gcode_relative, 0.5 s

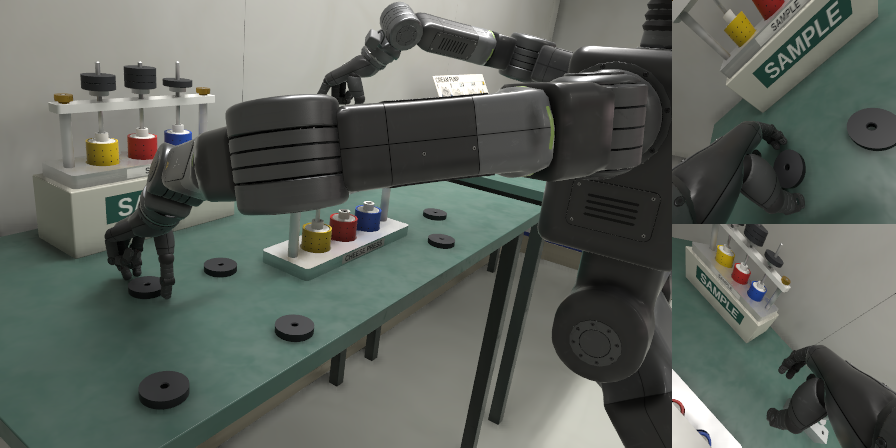R 575 -82 1075, 1 0 -100, 97 25 1, 52, tips 15 13 125, 24 80 126, 7 80 125, -10 40 66, -22 39 59. L 559 393 869, 0 0 -100, -100 2 0, 75, tips 15 -2 124, 24 -92 125, 6 -92 125, -10 -40 66, -21 -39 60. Base. Camera -119 847 1272, 55 -76 -35, -79 -61 9

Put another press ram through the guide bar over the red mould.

T1 G91 G1 X48.4 Y-88.2 Z-6.9 A0.0 B0.0 C-9.5 S52.6
T2 G91 G1 X0.0 Y0.0 Z0.0 A0.0 B0.0 C0.0 S75.3
